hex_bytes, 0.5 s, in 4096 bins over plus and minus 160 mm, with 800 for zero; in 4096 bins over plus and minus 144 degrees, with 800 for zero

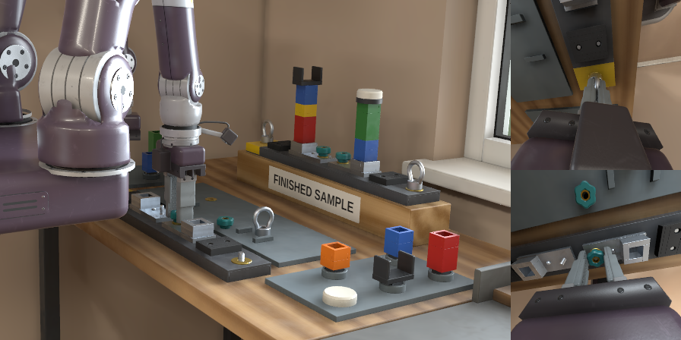R -117 400 1422, 0 100 0, 53 0 -85, 31. L -264 389 1644, 0 100 0, -97 0 -23, 8. Base. Camera 448, 1 22 98, 100 -4 0

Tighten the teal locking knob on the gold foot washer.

8037FC8027FD800B7AFFF8077F38047FF8009BF7E4800800800
